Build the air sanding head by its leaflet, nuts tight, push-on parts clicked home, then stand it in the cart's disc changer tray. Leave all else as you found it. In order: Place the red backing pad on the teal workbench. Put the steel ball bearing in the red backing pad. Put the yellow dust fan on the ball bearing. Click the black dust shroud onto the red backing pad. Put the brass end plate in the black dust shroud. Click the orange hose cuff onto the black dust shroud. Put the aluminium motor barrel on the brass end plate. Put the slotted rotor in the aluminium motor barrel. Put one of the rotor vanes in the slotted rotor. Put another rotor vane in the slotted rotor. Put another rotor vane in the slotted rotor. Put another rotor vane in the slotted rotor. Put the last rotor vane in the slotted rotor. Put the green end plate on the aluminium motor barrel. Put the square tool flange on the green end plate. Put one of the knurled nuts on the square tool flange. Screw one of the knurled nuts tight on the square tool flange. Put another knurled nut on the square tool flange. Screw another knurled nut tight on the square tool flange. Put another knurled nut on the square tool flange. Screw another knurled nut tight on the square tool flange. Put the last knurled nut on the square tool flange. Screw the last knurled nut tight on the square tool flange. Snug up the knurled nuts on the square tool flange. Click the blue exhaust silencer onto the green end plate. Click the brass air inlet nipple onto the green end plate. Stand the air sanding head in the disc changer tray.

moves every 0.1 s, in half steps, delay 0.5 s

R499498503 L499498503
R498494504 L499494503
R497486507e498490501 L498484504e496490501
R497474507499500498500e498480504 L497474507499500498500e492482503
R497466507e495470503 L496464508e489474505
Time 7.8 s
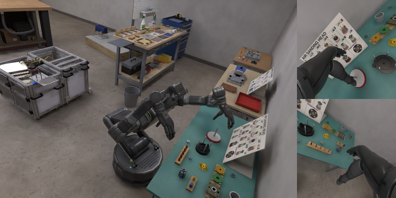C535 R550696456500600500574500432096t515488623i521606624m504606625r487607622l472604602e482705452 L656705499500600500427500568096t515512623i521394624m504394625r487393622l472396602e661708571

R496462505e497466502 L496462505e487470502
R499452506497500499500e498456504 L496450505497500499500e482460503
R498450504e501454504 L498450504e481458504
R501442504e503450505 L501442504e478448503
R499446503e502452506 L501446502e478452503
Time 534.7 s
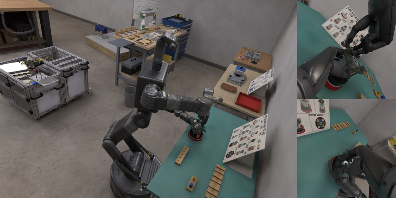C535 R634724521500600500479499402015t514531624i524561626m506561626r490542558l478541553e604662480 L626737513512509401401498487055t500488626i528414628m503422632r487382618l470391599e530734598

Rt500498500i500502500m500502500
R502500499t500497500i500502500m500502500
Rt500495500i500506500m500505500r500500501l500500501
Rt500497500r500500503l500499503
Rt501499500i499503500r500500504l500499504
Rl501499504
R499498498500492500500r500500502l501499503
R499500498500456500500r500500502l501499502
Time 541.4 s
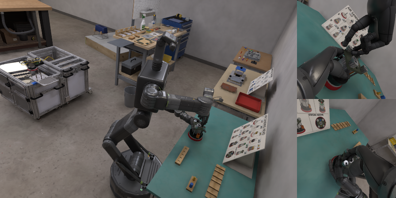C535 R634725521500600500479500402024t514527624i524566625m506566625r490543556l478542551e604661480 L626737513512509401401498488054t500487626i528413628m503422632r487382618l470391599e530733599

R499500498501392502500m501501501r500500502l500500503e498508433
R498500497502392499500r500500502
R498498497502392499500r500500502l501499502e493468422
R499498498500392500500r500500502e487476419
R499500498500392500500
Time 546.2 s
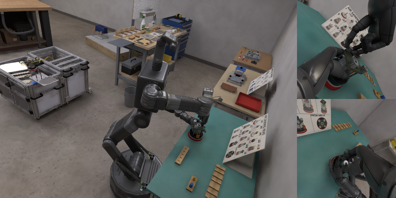C535 R634724521500600500480500402014t514533624i524561626m506563626r490541557l479541552e604661480 L626737513512509401401498488054t499488625i529413628m502423632r487382618l470391599e530733599

Rt500499500i500501500
Rt500498500i500502500m500502500
Rt500497500i500502500m500502500
Rt500496500i500503500m500504500
Rt501495500i499504500r500498503l501499502
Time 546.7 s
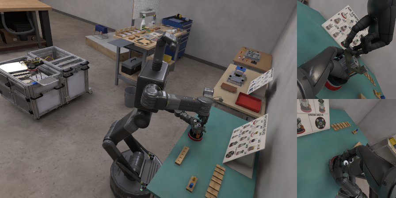C535 R634724521500600500479500402016t514532625i525563626m507564626r490543557l478541552e604661480 L626738513512509401401498488054t499488625i529413628m502423632r487382618l470391599e531733599

Rt501497500i499503500r500499503l501498503
Ri499501500m500500499r500497504l500499502
Rr500498504l501498503
R499498496500470500500l501499503
R498500494500426500500r500500502e502494464
R497500495500398500500r500500502e500508444
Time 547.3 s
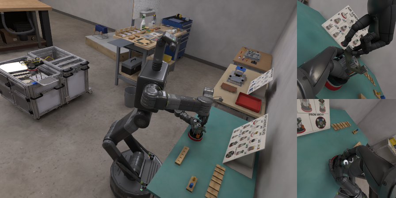C535 R634724522500600500479500402026t514527625i524567626m507568626r490542559l478540553e604661480 L626738513512509401401498488054t499488625i529413628m502423632r487382618l470391599e531733599

R498498497500394500500r500500502l500500501e497520432
R500498500502392499500l500500501
R501498497502392499500r500501501
R499498496500392500500l500501501
R498498497500392500500e480474412
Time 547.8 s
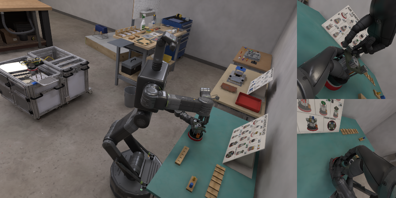C535 R634725521500600500514500401027t514526625i524568626m507568625r490540564l479538557e604660477 L626738513512509401401498488054t499488625i529413628m502423632r487382618l470391599e530733599

R499498498500392500500
R499500498500392500500
R501500497501392502500
R501500497501392502500
R502498496503406501500
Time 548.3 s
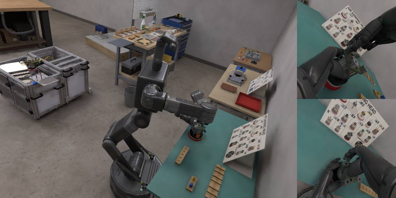C535 R633725521500600500591500458027t514526625i524568626m507568625r490540566l478539559e602656458 L626737513512509401401498488054t499488625i529413628m502423632r487382618l470391599e530733599

R502498496503426501500
R503498498501440502500
R504498499501448502500t500499500
R504498499503466501500e500476507
Lt502465497
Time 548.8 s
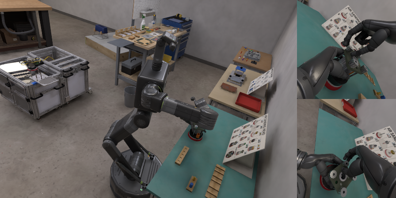C535 R633725521500600499585501553027t515526625i524568626m507568625r490540566l478539559e595650437 L626737513512509401401498488056t499488625i529413628m502422633r487382618l470391599e531733599

R500498500500498500500
hold
Rt500503500i500497500m500498500
Rt500506500i500494500m500496500
Ri500494500m500496501
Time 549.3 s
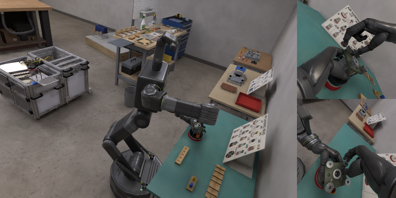C535 R633725521500600500553500585027t515526625i524568626m507568625r490540566l478539559e593642436 L626737513512509401401498488057t498490625i529414628m502422633r487382618l470391599e531733600

Rt500505500i500495500m500495501
Rt500503500i500498500m500498500
Rt501513497i499492498m499495498r500500499l501500499 Lt502465497
R499500498500502500500t500505499i500497499m500496499r500500501l501500500 Lt501465497
R497500499500520500500t501511497i499494498m500495498r500500499e499520491
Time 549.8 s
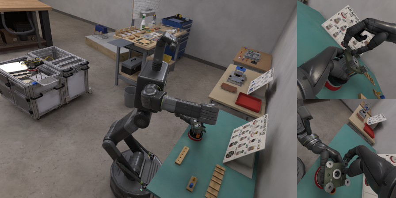C535 R633724521500600500553500585021t515529625i524564626m507565625r490540566l478539559e593641436 L626737513512509401401498488057t498490625i528414628m502422633r487382618l470391599e531733600

R497500499500544500500t501518495i498490497m500492497r500500497l501500498e495548482 Lt501466497
R497498499500556500500t502520494m499491497
R497498499500566500500t503517495r500500497l501501497
R499498498500584500500t503516495i499492497m499492497r500500497l501501498
R500500500500600500500t503514496i499493498r500500497l501501498
R500500500500608500500t503513497m500493498r500500497l501501498
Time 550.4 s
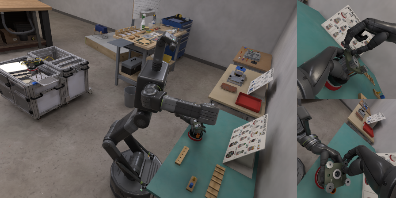C535 R633724521500600500558500581018t514529625i524562626m506563626r490540566l478539559e593643435 L626737513512509401401498488058t497490625i528414628m502421633r487382618l470391599e531733600

R500500500498610501500t503512497l501501498
R500500500498612501500i498493498r499500497l500501498
R498500501498608501500t502511497i498494498m500494498r499501497l500501498
R498500501498608501500e519522594
R498500501498610501500t501507498i499495499m500496498r500502499l501500499
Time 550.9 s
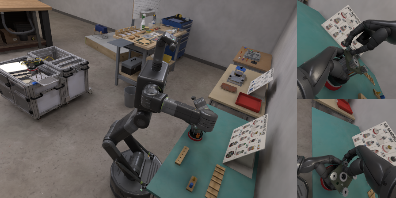C535 R633724521500600500597500526017t513531625i525561626m506563626r491540561l478540555e596654439 L626737513512509401401498488057t497490625i529414628m502422633r487382618l470391599e531734599

R498500501498608501500
R498500501499608503500t502508498r500501501l501499500e503510571
R498500501499610503500e502482567
R498498501500594500500l501500501e502474552
R498500501500554500500
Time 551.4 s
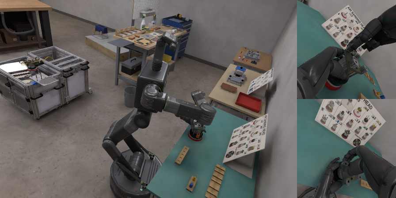C535 R633724521500600501574501433014t514532625i524560626m506561626r490541557l477542552e603661461 L626738513512509401401498488054t497488625i529414628m502423632r487382618l470391599e530734599

hold
hold
Rt501506499
Rt500503499i500498499m500498499
Rt500499500i500501500m500501500
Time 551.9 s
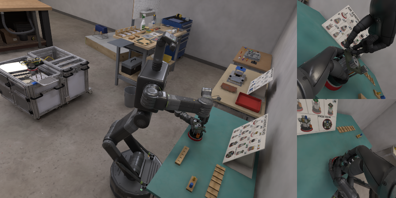C535 R634724521500600500487500401015t514532624i524561626m506562626r490542558l478541552e604661479 L626738513512509401401498488054t497488625i529414628m502423632r487382618l470391599e530733599

hold
Rt500498500i499502500m500502500
Rt500497500i500502500m500502500
Rt500496500i500503500m500504500
Rt500496500i500506499r500498503l500498502
Rt501498500i499504499r500499505l500499504
Ri499501500
Ri500499500r500500503l500500503
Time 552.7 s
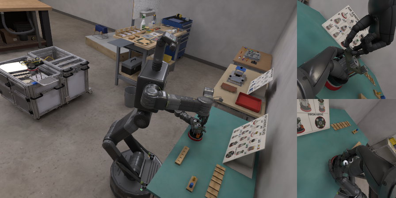C535 R633724521500600500479500402019t514530625i524564626m506564626r490542558l479541553e604661480 L626738513512509401401498488054t497488625i529414628m502423632r487382618l470391599e530734599

R501498497500468500500r500500502
R499498498500426500500r500500502l500500502e502490467
R498498497500400500500r500500502e500506447
R498498497500392500500e497516432
R499498498502392499500r500499501l501499501
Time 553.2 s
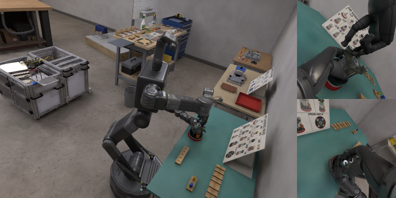C535 R633724521500600500479500402027t515526625i524569626m506568626r490541563l478540556e604661480 L626738513512509401401498488054t497488625i529414628m502423632r487382618l470391599e530734599

R499500498502392499500
R499498496500392500500e487466419
R498500497500394500500
R499498498500394500500
R501498497500392500500
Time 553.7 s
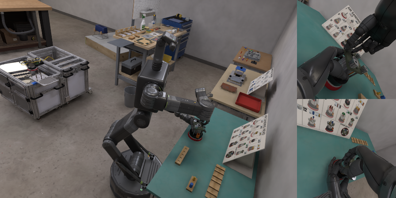C535 R633724521499600500552500414027t515526625i524568626m506568626r490541565l478540559e604661470 L626738513512509401401498488054t497488625i529414628m502423632r487382618l470391599e530733599

R501498497501392502500
R501498497501392502500
R501498497503406501500
R503496498503428501500
R503498498503440501500
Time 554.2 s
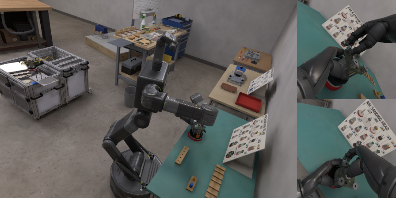C535 R633724521500600499600500496027t515526625i524568626m506568626r490540566l479539559e600654449 L626738513512509401401498488054t496488625i529414628m502423632r487382618l470391599e530733599

R504498499503446501500m500500499 Lt502464497i497520500
R504498499503466501500 Lt502469497
Lt503465497
hold
Lt502464497
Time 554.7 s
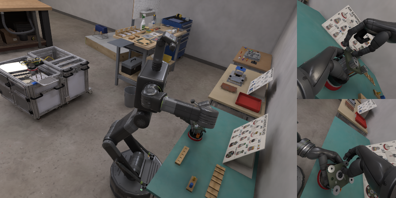C535 R632724521500600499569501572026t515527625i524568626m506568626r490540566l478539559e593646435 L626738513512509401401498488054t496488625i529414628m502424632r487382618l470391599e530733599

Rt500503500i500496500m500498500 Lt502465497
Rt500505500i500494500m500496500
Rt500505500i500494500m500496500
Rt500505500i500495500m500496500
Rm500496501
Rt501513496i499492497m500495498r500501499l501500499
